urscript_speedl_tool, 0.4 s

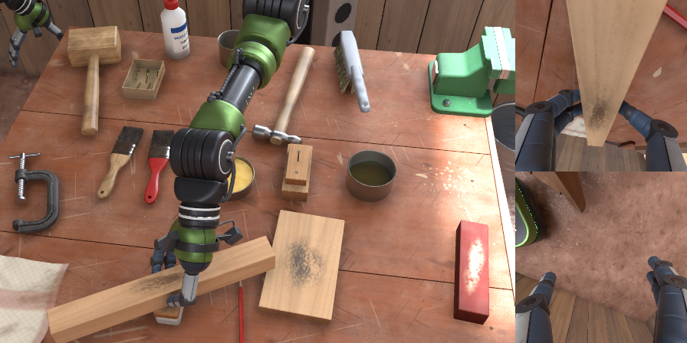R -601 1002 1261, -9 99 -5, -86 -10 -49, 126, tips 0 -75 146, 12 74 147, -12 74 147. L -146 817 446, -40 90 -14, 37 2 -93, 35, tips 0 26 144, 12 -27 146, -12 -27 146. Camera 1765, -1 77 64, 100 1 0

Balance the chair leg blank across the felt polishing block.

speedl(in_tool([0.000, -0.001, -0.001, 0.00, 0.00, 0.00]), a=5) # right
rq_move(0) # right
set_thumb([0.000, 0.000, 0.000]) # right
set_index([0.000, 0.000, 0.000]) # right
set_middle([0.000, 0.000, 0.000]) # right
speedl(in_tool([-0.007, 0.000, -0.014, 0.00, 0.00, 0.00]), a=5) # left
rq_move(172) # left
set_thumb([0.000, 0.080, 0.030]) # left
set_index([0.000, -0.070, 0.020]) # left
set_middle([0.000, -0.070, 0.021]) # left
